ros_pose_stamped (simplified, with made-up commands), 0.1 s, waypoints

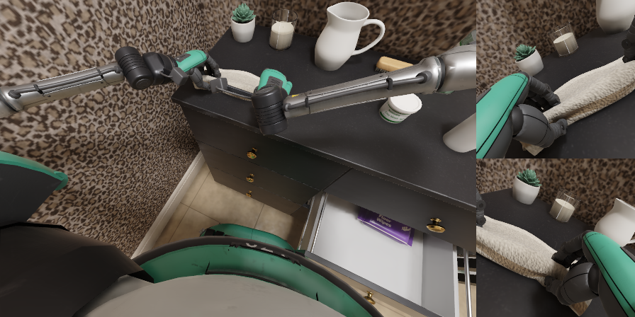R 510 61 873, 36 20 -91, 93 -15 33, 8, tips 17 38 123, 21 61 124, 4 62 125, -13 60 122, -28 60 109. L 540 207 872, 26 -33 -90, -90 25 -36, 13, tips 17 -35 123, 21 -62 125, 4 -65 126, -13 -66 122, -28 -60 109. Base. Head 14 55. Camera 129 17 1251, 43 14 -89, 24 -97 -4
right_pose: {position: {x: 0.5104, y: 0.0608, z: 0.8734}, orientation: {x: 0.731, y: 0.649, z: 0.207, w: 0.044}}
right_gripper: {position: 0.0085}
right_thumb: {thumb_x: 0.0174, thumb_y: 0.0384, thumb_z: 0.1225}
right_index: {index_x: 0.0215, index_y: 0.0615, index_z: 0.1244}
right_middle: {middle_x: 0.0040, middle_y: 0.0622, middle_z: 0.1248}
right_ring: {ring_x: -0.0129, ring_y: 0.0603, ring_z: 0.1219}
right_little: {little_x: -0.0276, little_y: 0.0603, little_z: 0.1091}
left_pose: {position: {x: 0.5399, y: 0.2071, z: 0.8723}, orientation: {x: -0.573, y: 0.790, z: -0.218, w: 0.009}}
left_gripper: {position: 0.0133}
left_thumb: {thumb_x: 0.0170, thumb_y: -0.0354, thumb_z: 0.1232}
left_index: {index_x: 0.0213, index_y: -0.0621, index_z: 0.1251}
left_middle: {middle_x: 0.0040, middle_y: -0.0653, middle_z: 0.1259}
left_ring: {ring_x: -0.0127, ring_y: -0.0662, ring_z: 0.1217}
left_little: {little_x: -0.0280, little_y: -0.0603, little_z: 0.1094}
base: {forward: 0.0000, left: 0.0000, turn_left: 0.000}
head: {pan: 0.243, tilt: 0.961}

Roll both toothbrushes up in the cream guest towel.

right_pose: {position: {x: 0.5116, y: 0.0603, z: 0.8713}, orientation: {x: 0.738, y: 0.645, z: 0.196, w: 0.030}}
right_gripper: {position: 0.0000}
right_thumb: {thumb_x: 0.0172, thumb_y: 0.0520, thumb_z: 0.1172}
right_index: {index_x: 0.0208, index_y: 0.0538, index_z: 0.1222}
right_middle: {middle_x: 0.0046, middle_y: 0.0571, middle_z: 0.1230}
right_ring: {ring_x: -0.0126, ring_y: 0.0573, ring_z: 0.1209}
right_little: {little_x: -0.0275, little_y: 0.0600, little_z: 0.1088}
left_pose: {position: {x: 0.5420, y: 0.2077, z: 0.8680}, orientation: {x: -0.583, y: 0.787, z: -0.203, w: -0.002}}
left_gripper: {position: 0.0004}
left_thumb: {thumb_x: 0.0160, thumb_y: -0.0457, thumb_z: 0.1203}
left_index: {index_x: 0.0210, index_y: -0.0564, index_z: 0.1234}
left_middle: {middle_x: 0.0046, middle_y: -0.0598, middle_z: 0.1240}
left_ring: {ring_x: -0.0125, ring_y: -0.0648, ring_z: 0.1216}
left_little: {little_x: -0.0279, little_y: -0.0616, little_z: 0.1094}
head: {pan: 0.242, tilt: 0.959}
